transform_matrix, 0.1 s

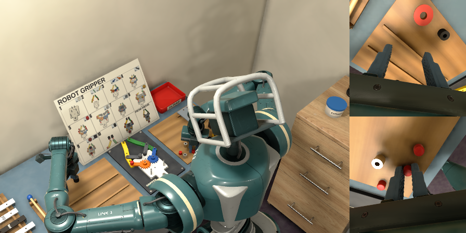R 343 -178 22, 0 0 -100, -79 -62 0, 14. L 479 337 108, 0 0 -100, 51 -86 0, 52. Base. Camera -429 694 1386, 51 -49 -71, -67 -74 3
right matrix: 0.617 -0.787 0.000 0.343 -0.787 -0.617 0.000 -0.178 0.000 0.000 -1.000 0.022; gripper: 0.014
left matrix: 0.861 0.509 -0.004 0.479 0.509 -0.861 0.001 0.337 -0.003 -0.003 -1.000 0.108; gripper: 0.052
base: 0.000 0.000 0.000

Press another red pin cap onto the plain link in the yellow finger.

right matrix: 0.617 -0.787 0.000 0.342 -0.787 -0.617 0.000 -0.178 0.000 0.000 -1.000 0.032; gripper: 0.008
